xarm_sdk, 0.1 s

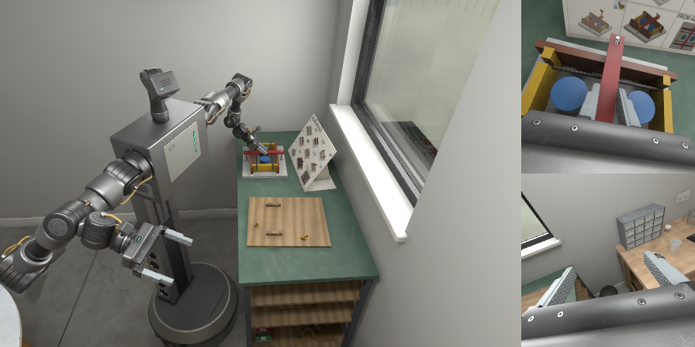R 460 -473 557, 93 21 -31, 21 -98 -1, 110. L 188 681 91, 63 31 -71, 44 -90 0, 27. Base. Camera 853 -840 1229, -33 71 -62, 91 42 0
right.set_servo_cartesian([460.4, -473.1, 556.7, -177.7, -71.7, 10.2])
right.set_gripper_position(850)
left.set_servo_cartesian([187.6, 680.9, 90.8, 179.6, -44.9, 26.5])
left.set_gripper_position(211)
base.move(0.0, 0.0, 0.0)

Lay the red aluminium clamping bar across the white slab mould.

right.set_servo_cartesian([460.3, -473.4, 556.7, -177.7, -71.7, 10.2])
left.set_servo_cartesian([186.8, 680.5, 85.7, 179.7, -44.9, 26.5])
left.set_gripper_position(0)
